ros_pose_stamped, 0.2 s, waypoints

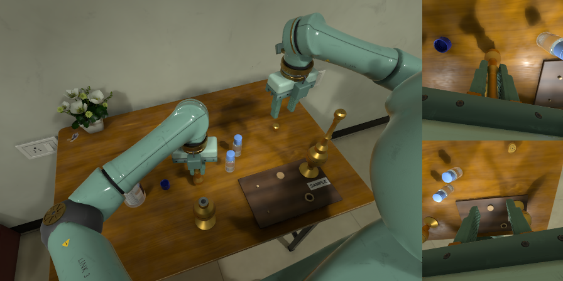R 535 -165 201, 1 0 -100, 6 -100 0, 44. L 520 94 83, 0 0 -100, -35 -94 0, 18. Camera 169 181 678, 57 -22 -79, -38 -92 -2
right_pose: {position: {x: 0.5354, y: -0.1654, z: 0.2007}, orientation: {x: -1.000, y: -0.031, z: -0.003, w: 0.000}}
right_gripper: {position: 0.0435}
left_pose: {position: {x: 0.5198, y: 0.0939, z: 0.0829}, orientation: {x: 0.984, y: -0.178, z: 0.000, w: 0.001}}
left_gripper: {position: 0.0176}

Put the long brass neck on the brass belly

right_pose: {position: {x: 0.5352, y: -0.1655, z: 0.2009}, orientation: {x: -1.000, y: -0.031, z: -0.003, w: 0.000}}
left_pose: {position: {x: 0.4974, y: 0.0980, z: 0.1271}, orientation: {x: 0.992, y: -0.124, z: 0.000, w: 0.002}}
left_gripper: {position: 0.0000}
